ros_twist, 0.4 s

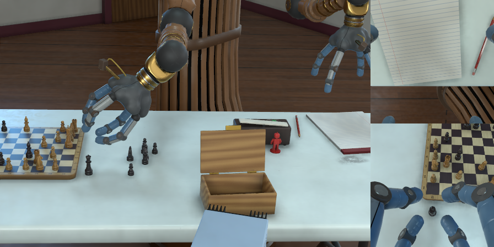R 270 -898 136, -47 -52 -71, -19 85 -50, 46, tips 0 -33 179, 33 0 179, 0 33 179, -33 0 179. L 579 -104 162, 0 0 -100, 0 -100 0, 195, tips 0 110 179, 110 0 179, 0 -110 179, -110 0 179. Camera 1402 -1882 811, -59 70 -40, 75 65 4

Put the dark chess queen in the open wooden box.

right_twist: {linear: {x: 0.002, y: 0.001, z: -0.071}, angular: {x: 0.00, y: 0.00, z: 0.00}}
right_gripper: {position: 0.046}
right_thumb: {thumb_x: 0.000, thumb_y: 0.000, thumb_z: 0.000}
right_index: {index_x: 0.000, index_y: 0.000, index_z: 0.000}
right_middle: {middle_x: 0.000, middle_y: 0.000, middle_z: 0.000}
right_ring: {ring_x: 0.000, ring_y: 0.000, ring_z: 0.000}
left_twist: {linear: {x: 0.000, y: 0.000, z: -0.072}, angular: {x: 0.00, y: 0.00, z: 0.00}}
left_gripper: {position: 0.195}
left_thumb: {thumb_x: 0.000, thumb_y: 0.000, thumb_z: 0.000}
left_index: {index_x: 0.000, index_y: 0.000, index_z: 0.000}
left_middle: {middle_x: 0.000, middle_y: 0.000, middle_z: 0.000}
left_ring: {ring_x: 0.000, ring_y: 0.000, ring_z: 0.000}
